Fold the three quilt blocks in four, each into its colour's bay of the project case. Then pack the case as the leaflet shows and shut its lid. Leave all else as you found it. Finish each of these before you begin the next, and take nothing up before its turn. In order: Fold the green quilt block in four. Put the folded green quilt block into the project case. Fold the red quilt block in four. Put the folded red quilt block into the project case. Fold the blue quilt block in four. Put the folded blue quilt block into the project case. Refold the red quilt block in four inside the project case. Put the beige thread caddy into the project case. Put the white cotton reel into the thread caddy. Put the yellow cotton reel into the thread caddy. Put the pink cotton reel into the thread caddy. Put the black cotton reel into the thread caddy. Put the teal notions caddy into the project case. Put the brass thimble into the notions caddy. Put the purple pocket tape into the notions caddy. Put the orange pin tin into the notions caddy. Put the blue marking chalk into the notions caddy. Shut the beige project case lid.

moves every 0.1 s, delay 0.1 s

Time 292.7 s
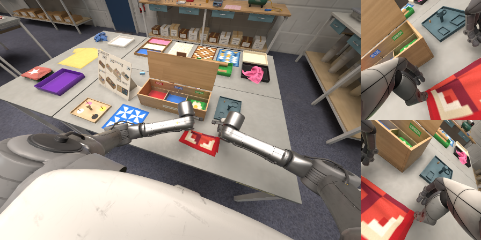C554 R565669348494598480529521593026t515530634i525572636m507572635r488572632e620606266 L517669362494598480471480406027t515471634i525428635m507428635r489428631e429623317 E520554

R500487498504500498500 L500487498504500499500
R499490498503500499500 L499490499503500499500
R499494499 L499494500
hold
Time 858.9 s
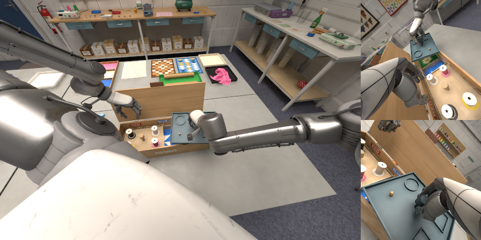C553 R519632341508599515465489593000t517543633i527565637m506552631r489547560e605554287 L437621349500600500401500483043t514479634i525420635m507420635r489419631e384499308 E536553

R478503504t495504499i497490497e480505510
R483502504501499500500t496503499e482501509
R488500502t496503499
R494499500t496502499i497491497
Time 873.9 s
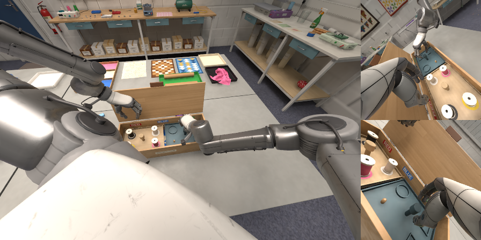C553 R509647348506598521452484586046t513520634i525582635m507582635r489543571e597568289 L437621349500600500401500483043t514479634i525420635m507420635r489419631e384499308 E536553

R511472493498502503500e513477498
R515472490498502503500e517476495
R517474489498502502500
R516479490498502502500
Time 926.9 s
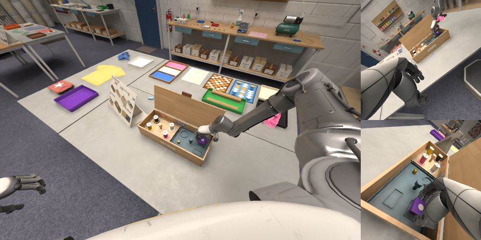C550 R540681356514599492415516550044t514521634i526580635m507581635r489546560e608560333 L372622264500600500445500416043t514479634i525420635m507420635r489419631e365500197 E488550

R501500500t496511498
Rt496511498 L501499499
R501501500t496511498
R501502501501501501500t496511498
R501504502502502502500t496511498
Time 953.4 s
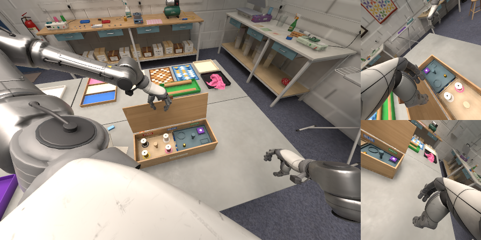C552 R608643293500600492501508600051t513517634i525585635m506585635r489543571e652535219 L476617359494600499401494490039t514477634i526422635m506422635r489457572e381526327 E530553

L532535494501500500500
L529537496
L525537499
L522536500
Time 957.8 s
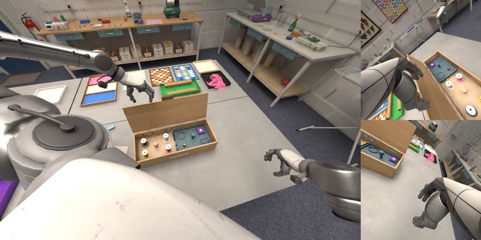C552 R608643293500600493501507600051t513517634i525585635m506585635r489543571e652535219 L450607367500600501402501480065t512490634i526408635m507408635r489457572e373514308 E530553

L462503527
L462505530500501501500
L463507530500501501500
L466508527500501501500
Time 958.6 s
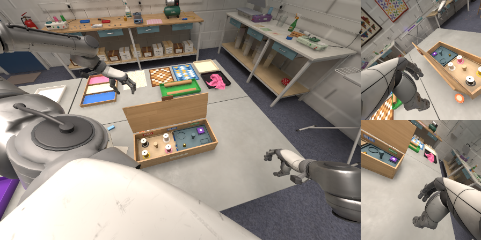C553 R608643293500600492501508600051t513517634i525585635m506585635r489543571e653535218 L421613388501600500401501483065t512490634i526408635m507408635r489457572e376518315 E530553

L492528499500501500500
L493537499499501500500
L494543499499501500500e511517524
L495546499499501499500
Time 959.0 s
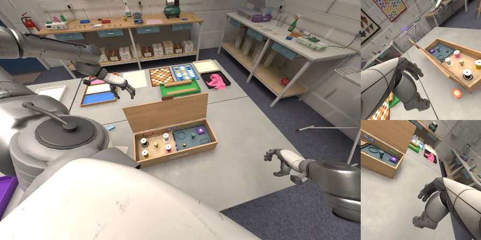C552 R608643293500600493501507600051t513517634i525585635m506585635r489543571e653535219 L417625389501600499401501484065t512490634i526408635m507408635r489457572e378523321 E530553

L497546500
L498545498500501500500
L499542497499502500500e507534515
L501539495498502499500e504537510
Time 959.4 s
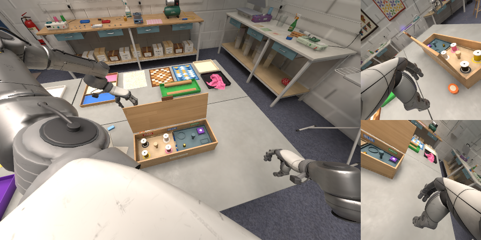C553 R608643293500600492501508600051t513517634i525585635m506585635r489543571e653536218 L416646389502600497401502486065t512490634i526408635m507408635r489457572e383533331 E530553

L503538491498501498500e503535506
Re500499502 L505536488499501498500e502534503
L507536485499501498500e500534499
L509534483498501498500e500533498
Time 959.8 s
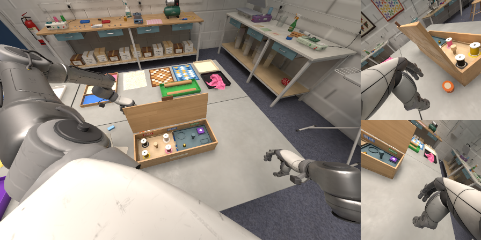C552 R608643293500600493501508600051t513517634i525585635m506585635r489543571e653535219 L417662386505600493401504488065t512490634i526408635m507408635r489457572e384548333 E530553

L508528484498501498500e500529497
L507521487499501498500e500523497
L504509493e500512498
L502503496
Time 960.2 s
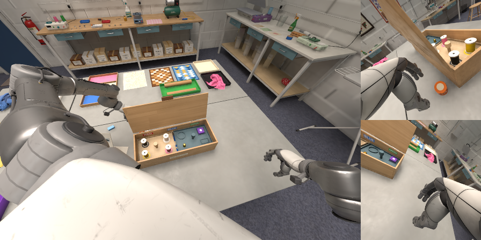C553 R608643293500600492501508600051t513517634i525585635m506585635r489543571e653535219 L420675380508599490401507490065t512490634i526408635m507408635r489457572e383560332 E530553

hold
hold
L503501496
L506504493
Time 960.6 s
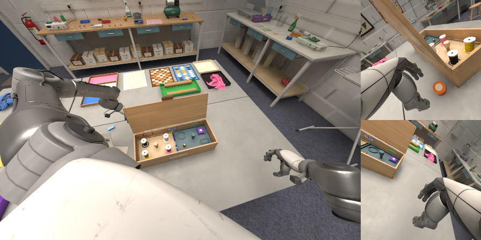C552 R608643293500600492501508600051t513517634i525585635m506585635r489543571e653535219 L421677379508599490401507490065t512490634i526408635m507408635r489457572e383562332 E530553

L508508490e498508496
L509510488e496512493
L508513488e497514493
L507513489e498515494
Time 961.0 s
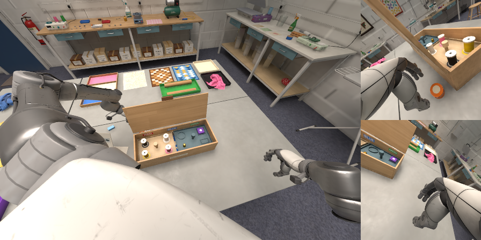C553 R608643293500600492501508600051t513517634i525585635m506585635r489543571e652535219 L424680376508599490401507490065t512490634i526408635m507408635r489457572e382564330 E530553

L506513491e499516494
L505514491e499517493
L503515492e500518494
L503516493e502517496
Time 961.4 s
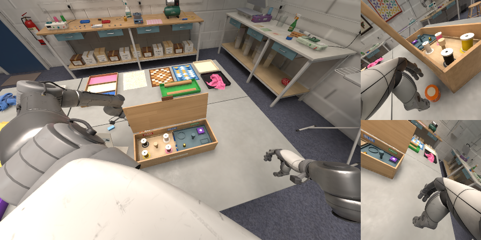C552 R608643293500600492501508600051t513517634i525585635m506585635r489543571e653535219 L426686372508599490401507490065t512490634i526408635m507408635r489457572e381571327 E530553

L502516495
L501516496
L500516497
L501516498
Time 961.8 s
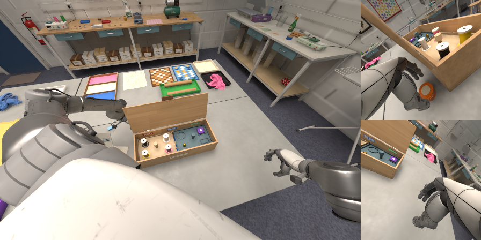C552 R608643293500600493501508600051t513517634i525585635m506585635r489543571e653535219 L427693371508599490401507490065t512490634i526408635m507408635r489457572e382577325 E530553

L500514499
L499510499
L500505499
hold
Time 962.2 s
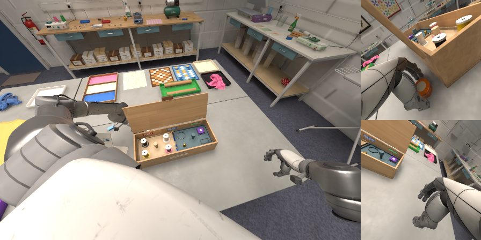C552 R608643293500600492501508600051t513517634i525585635m506585635r489543571e653535219 L427700370508599490401507490065t512490634i526408635m507408635r489457572e385583325 E530553

hold
hold
L500499498
hold
L500500497
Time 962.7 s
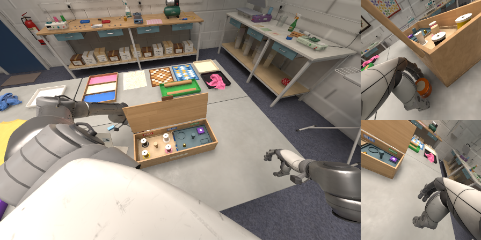C552 R608643293500600492501508600051t513517634i525585635m506585635r489543571e652535219 L427700370508599491401507490065t512490634i526408635m507408635r489457572e385584325 E530553

hold
L501499498
hold
hold
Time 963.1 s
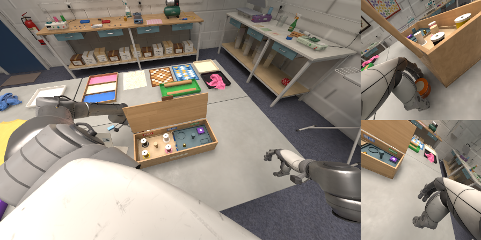C552 R608643293500600492501508600051t513517634i525585635m506585635r489543571e653535219 L427701370508599491401507490065t512490634i526408635m507408635r489457572e385584325 E530553

hold
Lt501495500i500504500m500503500
Lt501493500i500507500m500507500
Li500510500m500510500
Lt501496500i500505500m500505500
Lt501497500i500505500m500505500
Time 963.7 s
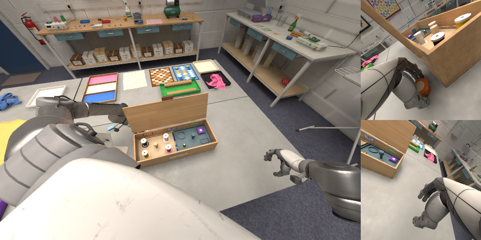C552 R608643293500600492501508600051t513517634i525585635m506585635r489543571e653535219 L427701370508599491401507490053t513484634i526415635m507415635r489457572e385584325 E530553

Lt501497500
Lt500501500m501500500
Lt501490498i499504499m500505498r500500499
Lt502478496i499509498m500510497r500500497
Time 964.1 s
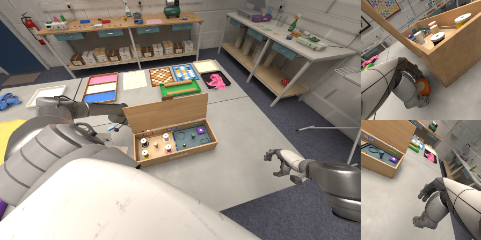C552 R608643293500600492501508600051t513517634i525585635m506585635r489543571e652535219 L427701370508599491401507490047t513482634i526420635m507418635r489457572e385584325 E530553

Lt502470493i498513497m499514496
Lt502473494r500500497
Lt502475494i499513497m500515496r500500497
Lt501478495i499512498m500513497r500500497
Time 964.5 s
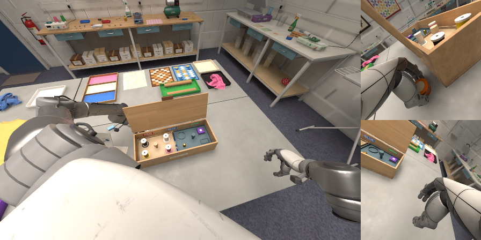C552 R608643293500600492501508600051t513517634i525585635m506585635r489543571e653535219 L427701370508599491401507490043t514479634i525421635m506419635r489457568e385584325 E530553

Lt501481496i499510499m500511498r500499497
Lt501483497i499507499m500509498r500499497
Lt500486498i499506499m500508498r500499497
Lt500490498i499505499m500507498r500499497
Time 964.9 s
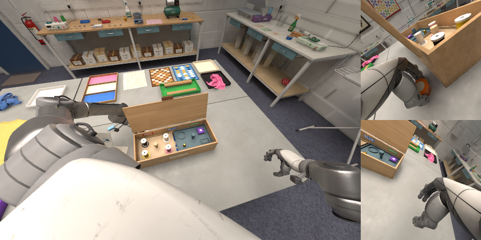C552 R608643293500600492501508600051t513517634i525585635m506585635r489543571e652535219 L427701370508599491401507490044t514480634i526421635m507419635r489456564e385584325 E530553

Lt500491499i500504499m500506499
Lt500492499i500503499m500505499r500499498
Lt500491499r500499499
Lt500490499i499504500m500506499r500499499
Lt500488498
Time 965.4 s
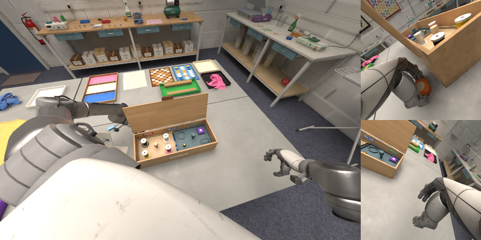C552 R608643293500600492501508600051t513517634i525585635m506585635r489543571e652535219 L427701370508599491401507490045t513481634i526421635m507419635r489454561e385584325 E530553

Lt500488498i499505499m499507498
L500497499t500489498
L500494499t500491499i500504499m500506499
L500491500t500490499
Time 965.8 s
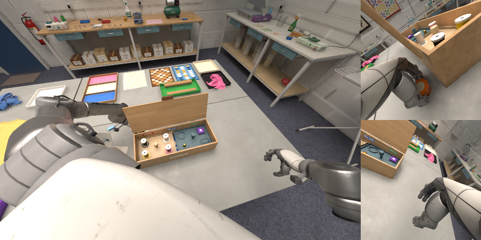C552 R608643293500600492501508600051t513517634i525585635m506585635r489543571e653535219 L427700370508599491401507490044t513481634i526422635m506419635r489454560e384584325 E530553

L500491500t500488498e497497498
L500490500t500488498m500506498e496498496
L499490499t500489498e497496499
L500492500t500490498
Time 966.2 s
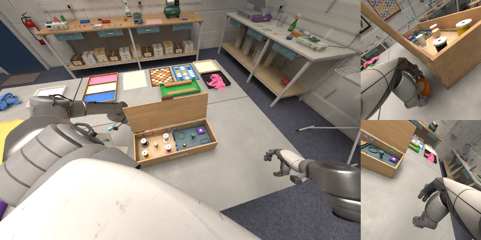C552 R608643293500600492501508600051t513517634i525585635m506585635r489543571e653535219 L427697370508599491401507490044t513481634i526422635m507419635r489454560e383582324 E530553

Lt500490499
Lt500488498
Lt500486498i499505499m499507498
L500498499t500486498
Lt500487498
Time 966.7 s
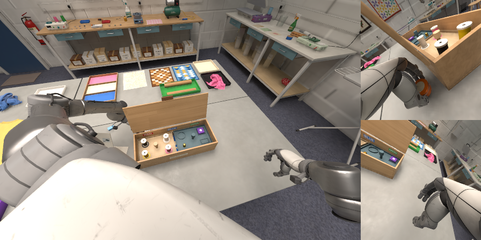C552 R608643293500600492501508600051t513517634i525585635m506585635r489543571e653535219 L427695370508599491401507490044t513481634i526422635m507419635r489454560e382580324 E530553

Lt500487498
Lt500487498
Lt500487498
Lt500487498
Lt500487498
Lt500487498
Lt500487498
Lt500487498
Lt499487498
Lt499487498
Lt499487498
Lt499487498
Lt499487498
Lt499487498
Lt499487498
Lt499487498
Lt499487498m501507499
Lt499487498
Lt499487498
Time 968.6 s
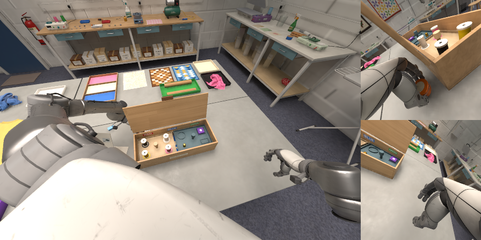C552 R608643293500600492501508600051t513517634i525585635m506585635r489543571e653535219 L427695370508599491401507490044t513481634i526422635m507419635r489454560e382580324 E530553

L499495500t499488498
L497487503t499489498i500504499m499506498
L495478507t499489498
L493472511t499489498
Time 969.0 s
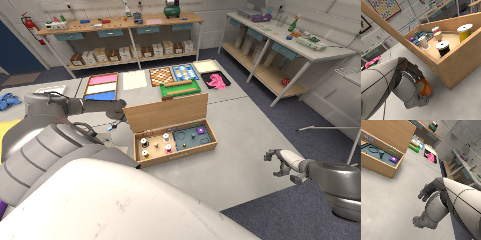C552 R608643293500600492501508600051t513517634i525585635m506585635r489543571e653535219 L426692372508599491401507490044t513481634i526422635m507419635r489454560e381578324 E530553

L492470513t499487498i499504500m500507498
L490469515t499485497i499505499m500508498
L490470515t499485497i499506499
L493470516500501501500t499486498e501482507
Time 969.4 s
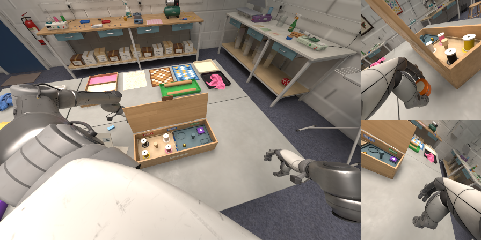C552 R608643293500600492501508600051t513517634i525585635m506585635r489543571e653535219 L422679378508599491401507490044t514480634i526422635m506419635r489454560e379571324 E530553

L496470515t499486498i499505499e502480507
L499468515501501501500t499487498
L500467514502501502500t499487498m500507498
L500467513502501502500t498487498
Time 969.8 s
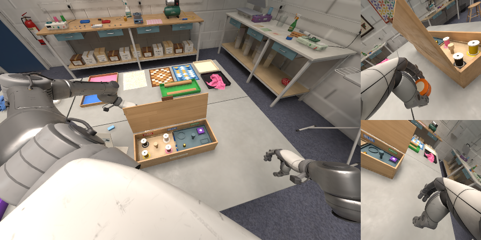C553 R608643293500600492501508600051t513517634i525585635m506585635r489543571e653535219 L420667385506599492401506491044t513481634i526422635m506419635r489454560e379562326 E530553

L500466513502501502500t498487498
L500466511502501502500t498487498
L500466508502501502500t498487498i500504500
L501466505501502502500t498487498
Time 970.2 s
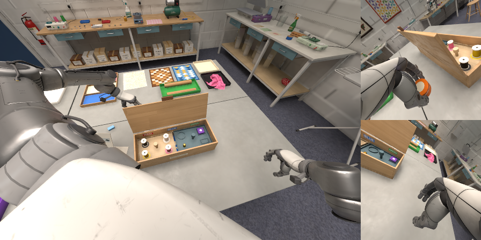C552 R608643293500600492501508600051t513517634i525585635m506585635r489543571e653535219 L420653391503600495400503493044t513481634i526422635m506419635r489454560e378553327 E530553

L504465504501502502500t498487498
L506464503501502502500t498488498
L509463503502503502500t498489498m500506499
L512463503t498489498i499503499
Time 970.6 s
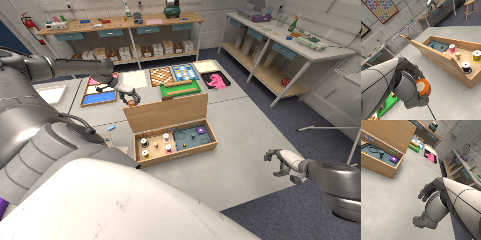C552 R608643293500600492501508600051t513517634i525585635m506585635r489543571e653535219 L422638393500600496400499496044t513481634i526422635m507419635r489454560e378544326 E530553

L514464502501502501500t498490499e503482501
L516466502501503502500t498491499
L517468502501503502500t498489498
L517470501501502502500t498488498i500504499
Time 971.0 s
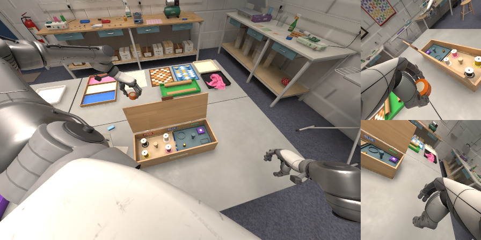C552 R608643293500600492501508600051t513517634i525585635m506585635r489543571e653535219 L428623395497600499400497500045t513481634i526422635m507419635r489454560e378535325 E530553

L518473499501502501500t498488498
L518476496501501501500t498488498m500507498
L520479491t498488498
L524480484t498487498
